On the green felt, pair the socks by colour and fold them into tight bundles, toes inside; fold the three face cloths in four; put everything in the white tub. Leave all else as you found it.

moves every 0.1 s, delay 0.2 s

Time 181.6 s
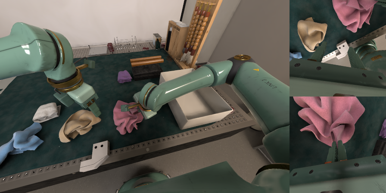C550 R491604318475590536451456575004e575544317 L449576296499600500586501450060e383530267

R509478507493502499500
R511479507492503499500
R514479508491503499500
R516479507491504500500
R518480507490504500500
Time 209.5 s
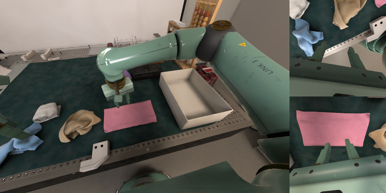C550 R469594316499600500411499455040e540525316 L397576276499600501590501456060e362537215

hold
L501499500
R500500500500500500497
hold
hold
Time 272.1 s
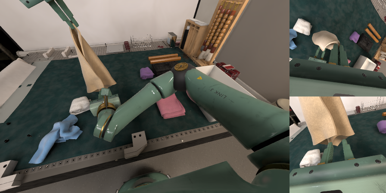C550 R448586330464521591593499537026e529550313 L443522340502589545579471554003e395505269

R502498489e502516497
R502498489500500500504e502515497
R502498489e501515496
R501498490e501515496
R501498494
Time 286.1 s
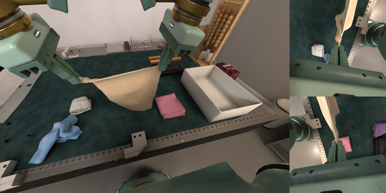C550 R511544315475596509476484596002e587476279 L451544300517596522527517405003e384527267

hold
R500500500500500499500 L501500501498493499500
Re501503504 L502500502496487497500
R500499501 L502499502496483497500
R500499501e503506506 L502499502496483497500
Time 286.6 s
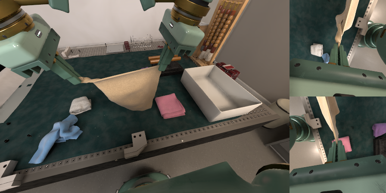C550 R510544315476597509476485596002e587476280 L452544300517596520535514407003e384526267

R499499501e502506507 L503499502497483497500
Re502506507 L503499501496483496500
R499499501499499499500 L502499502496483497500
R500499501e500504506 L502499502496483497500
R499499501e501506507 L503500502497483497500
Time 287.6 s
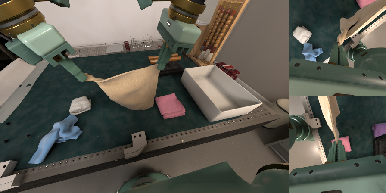C550 R510544317477597508475486596002e589481285 L455544302516597517583496444003e385518265

R498500501499500499500e500506507 L502500502497484497500
R499499501e500505506 L502500502496483497500
Re501505505 L501500501496483497500
R500499501 L501498501496483498500
Re501505505 L501499501496484498500
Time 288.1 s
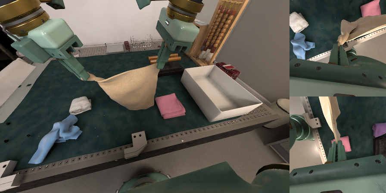C550 R509544318477597507475487596002e589484288 L456544304516597515595489471003e386515265

R500499501 L501499501496484498500
R500499502e502506506 L500500502497483498500
Re501507506 L500500501497483498500
R500500501 L500500501496483498500
R500500501e500505505 L500500501496483497500
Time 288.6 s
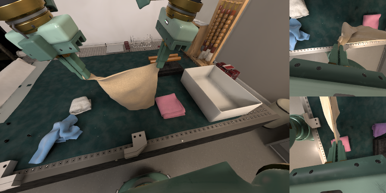C550 R509544319477597507475487596002e589486291 L456544305515598514599484502003e386511264

R499500501499500500500e500504505 L500498501496483498500
R499500501 L499499501496484498500
R500500501 L499500501496484498500
R500500502 L499500502497483498500
L500499501497483499500e502495499
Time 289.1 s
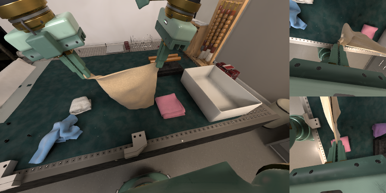C550 R509544320477597507475488596002e589488293 L456544306516598511594482529003e387509263

R500500501 L500499501496483499500
R500499501 L499499501496483499500
R499499501 L499499501496483498500
R499500501 L499499501497484499500
R499500501 L499500501497483499500
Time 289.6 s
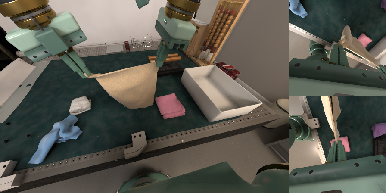C550 R509544320477597507475488596002e589488293 L455544307515598509580483558003e388505262

R500499502499500500500 L499500502496483499500
R500499502 L499499502496483499500
L499499501496483499500
R500499501 L499499501497483499500
R500499501 L499500501497484499500
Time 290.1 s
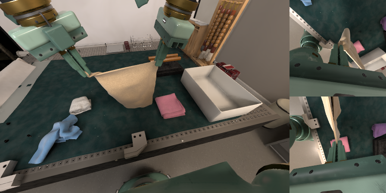C550 R508544321478597506475489596002e588488294 L455544308515599506556486582003e389501260

R500499502 L499500501497483499500
R500499502 L499499501496483500500
R499499502 L499499501496483500500
L499499501496483500500
R500500501 L498499501497483500500
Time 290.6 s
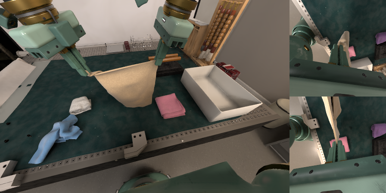C550 R508544323477597506475489596002e587488294 L454544309514599504528492596003e391497259

R500500501 L498499501497483500500
R500500501 L499499501497484500500
R500499501 L500500501498490500500
hold
hold
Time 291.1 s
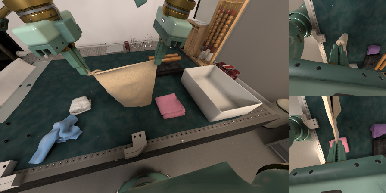C550 R508544323477597506475489596002e587488294 L454543310514599503502497600003e393494258

L499499499
hold
hold
hold
hold
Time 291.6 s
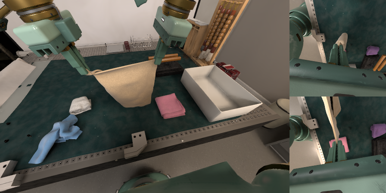C550 R508544324477597506475489596002e587488294 L454543310514599503502497600003e393494258

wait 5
R500498500 L501505502500502500516
R500496501502500500500 L502509503500505500527
R499495502503500500500 L502510503501507500500
R499495503503500500500 L501508502501507500500
R498494503502500501500 L499506500502508500500
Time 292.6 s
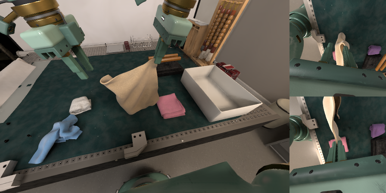C550 R508543324477597508475486596002e587488294 L454546311514599502508497600030e393496260

R498493503502500501500 L497504499503509500504
R497493502503500501500 L494502498504511499500
R496494502503500501500 L492502497504512499500
R494494502503500501500 L490502496505513499500
R494493503503500500500 L489502495506513499500
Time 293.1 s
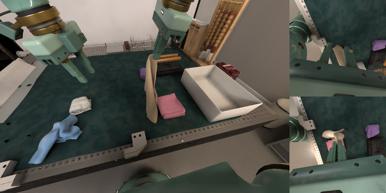C550 R506540326476596512476482595002e586487293 L452549311515599505525491596034e389501259

R493492503503500500500 L488500495507514498500
R493492502502500501500 L487500494507514498505
R492493502502500501500 L487501495507515498500
R493494503503500501500 L489501495507515499500
R493495504 L490501495508514499497
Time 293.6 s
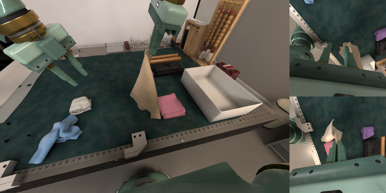C550 R502536328475595516476478595002e583485293 L446549308521597513548479585039e380508254

R493495503502501501500 L492502495508514499500
R493495503502501501500 L494503496508514500500
R493494504503500501500 L496504497508513500500
R493494504 L497504498508514500500
R492494504502500500500 L497506498508514500500
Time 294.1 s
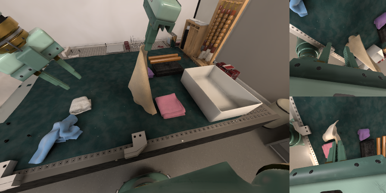C550 R499534330474594520477474594002e580484293 L442551306526594521567467566036e374515248

R491494504502500500500 L497507498509514500500
R491494504503500501500 L497507497510514500500
R492495504 L497507497510514500500
R492495505502501501500 L498508497510514501500
R492495505502501501500 L498509498511513501500
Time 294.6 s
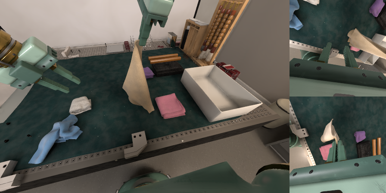C550 R494531332473593524478470593002e576483294 L440554305532590529581458541036e369523243

R491494505502500501500 L498509499511513501500
R491494505502500500500 L498509498511513501500
R491495505502500500500 L499510498511513501500
R491496504502500501500 L499510498512513501500
R492496504502500501500 L499510498512512502500
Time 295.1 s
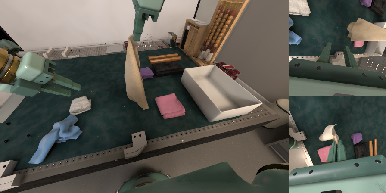C550 R490529335473593526478468592002e572482294 L439559305537585537588455514036e366529238

R493497504 L500509499512512502500
R494498504502500500500 L501509500512511502500
R494497504 L501508501512511502500
R494497503502500501500 L502508501512511502500
R494497503 L502508501513510502500
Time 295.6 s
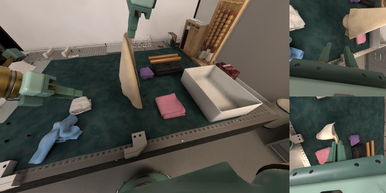C550 R486527337472592529479465591002e568482295 L439565304544577547590459482036e363536229

R494497503 L502508501513510502500
R494497503501500500500 L502508502513509502500
R494498503502501500500 L503508503513509502500
R495499503 L503508503514509502500
R495498502501500501500 L504509504514509502500
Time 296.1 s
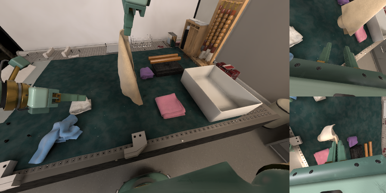C550 R482526339472591531479463591002e564482295 L440569306550567555586470458036e362540224

R495498502 L504509504514508502500
R495498502501500501500 L504509505514507502500
R496498502502500500500 L505509504514507502500
R496499502 L505509504515506503500
R497499502 L505510505515506503500
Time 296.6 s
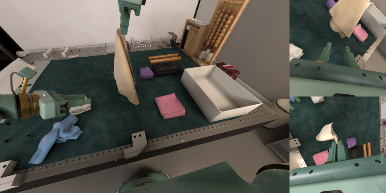C550 R480526341471590532480461590002e562482296 L443574308557554562579486440036e362544221

R497499502501500501500 L505509505514506502500
L503506503509503501500
hold
L500499499
L500499499500500500500
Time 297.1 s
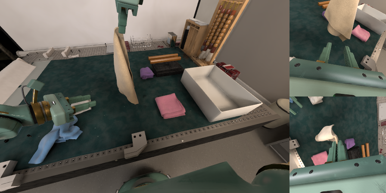C550 R478526341471590533480460590002e561482296 L444578310560543568575501433036e363548220

R500499500
hold
hold
hold
hold
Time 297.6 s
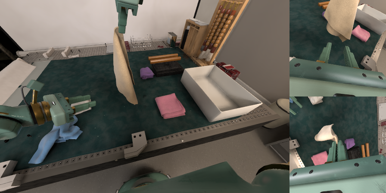C550 R478526342471590533480460590002e561482296 L444578310560543568575501433036e363548220

hold
hold
hold
hold
hold
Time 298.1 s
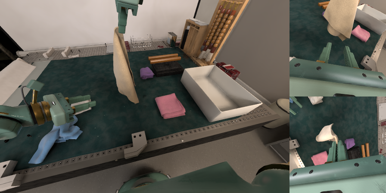C550 R478526342471590533480460590002e561482296 L444578310560543568575501433036e363548220

hold
hold
hold
hold
hold
